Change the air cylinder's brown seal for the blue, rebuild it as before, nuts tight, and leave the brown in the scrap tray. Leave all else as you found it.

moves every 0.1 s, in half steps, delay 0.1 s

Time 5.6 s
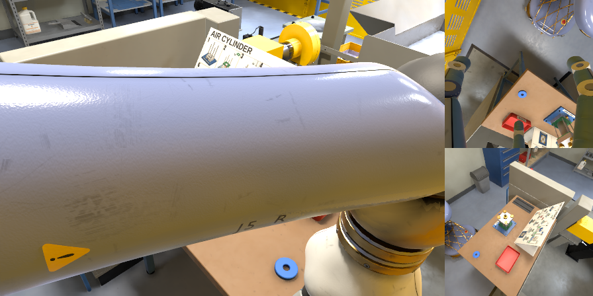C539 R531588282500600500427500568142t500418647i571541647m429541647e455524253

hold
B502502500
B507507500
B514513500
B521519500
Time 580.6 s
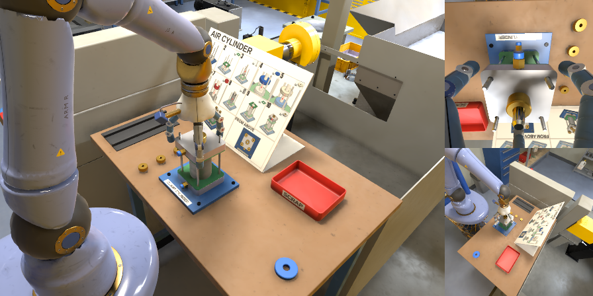C539 R488628403500600499484501599118t500433647i558534647m442533647e451525344

Rm512493500
Rm510494499
Rt500509498i494496500m514491498
Rt500512497i492495499
Rt500515496i490494499
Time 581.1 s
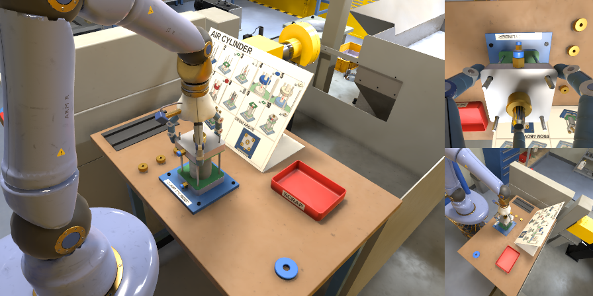C539 R489628404500600499483501599103t500440646i553531646m450529646e451525344

Rt500518497i488492499
Rt500519499i486490500
Rt500520501i485488500
hold
hold
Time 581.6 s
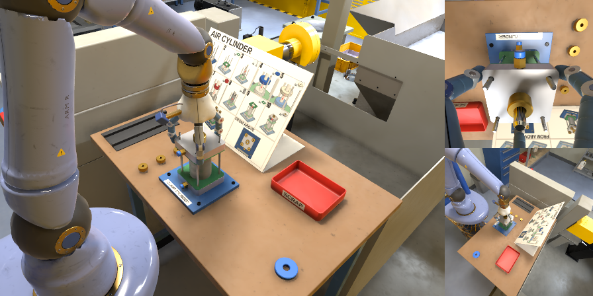C539 R489628403500600500483501599101t500443646i552532646m450530646e451525344

hold
R498496500
R496494500
R496494502
R496492502
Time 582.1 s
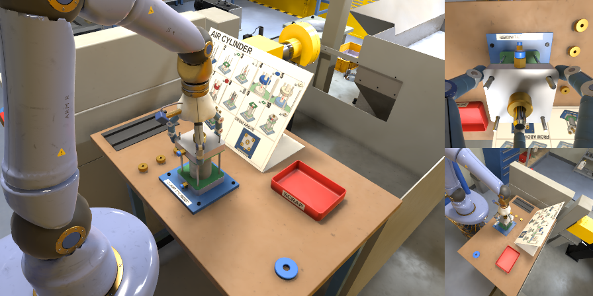C539 R489628403500600499483501599101t500443646i552532646m450530646e451525344

R496488502
R498486502502502500500
R498486502
R498486502
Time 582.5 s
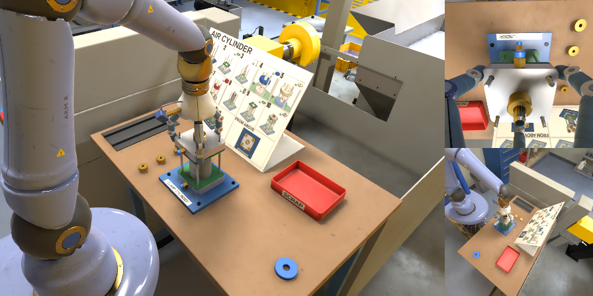C539 R489627403500600499483501599101t500443646i552532646m450530646e450525344

R498488502
R498488502
R498488502
R498490502
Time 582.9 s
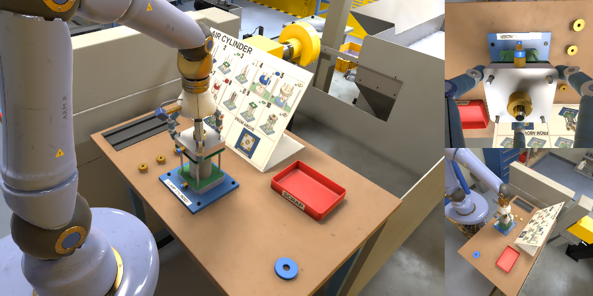C539 R489625403500600499483501599101t500443646i552532646m450530646e450524343

hold
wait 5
R498490502
R498488502
R500486500500500500500
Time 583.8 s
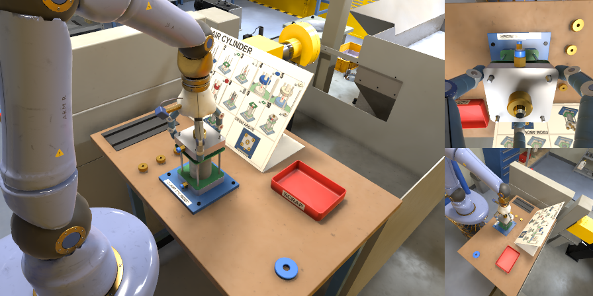C539 R489625403500600499483501599101t500443647i552532646m450530646e450524343

R500486500
R500486500t500499500i498495501
R498486500t500498500i497492501
R498484498t500498500i495489502
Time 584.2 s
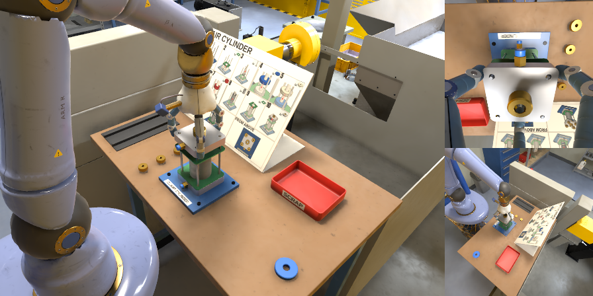C539 R489622404500600499483501599103t500440647i553531646m451529646e449524342

R498484498t500502500i491488501
R498484496t500505500i489487500
R496482496t500510500i486487499
R496480496
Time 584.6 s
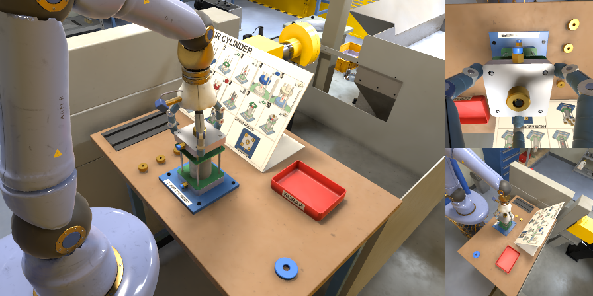C539 R489620404500600499483501599103t500438646i552529647m451528646e449524342

R496478496
R496480496t500507500i496500499
R496480496t500511500i495500498
R496478496t500514500i493499498
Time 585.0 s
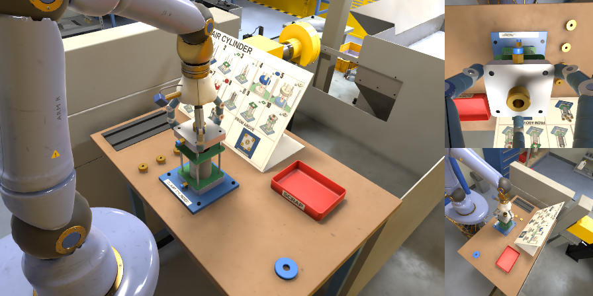C539 R489616404500600499483501599103t500440646i552532646m451529646e448524340

R496480496t500515500i492495498
R496482498t500513500i496496500
R500484500t500498500i502499501
R502486500t500490500i505501502
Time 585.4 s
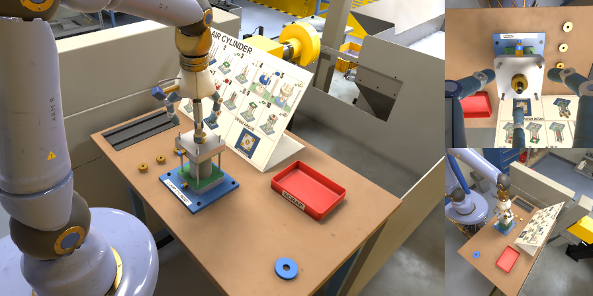C539 R488612403500600499483501599079t500454647i546527645m462521645e447523339

R500504500t500489500
hold
Rt500497500
hold
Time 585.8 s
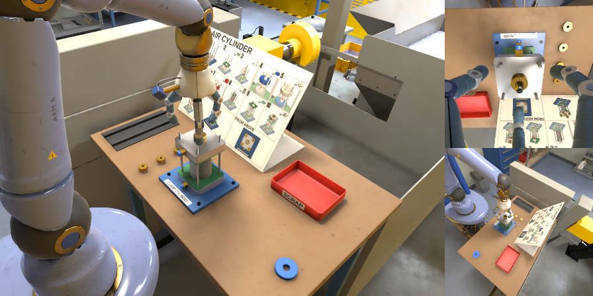C539 R488613403500600499483501599089t500442647i550529647m463521645e447523339

hold
Rm488507502
Rt500495500i505503500m483510502
Rt500489500i509505500m480512501
Rt500488500i511506500m485509500
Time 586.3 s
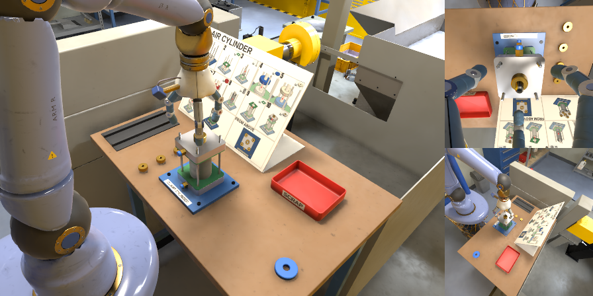C539 R488613403500600499483501599108t500437647i554531647m447530647e447523339

hold
hold
hold
hold
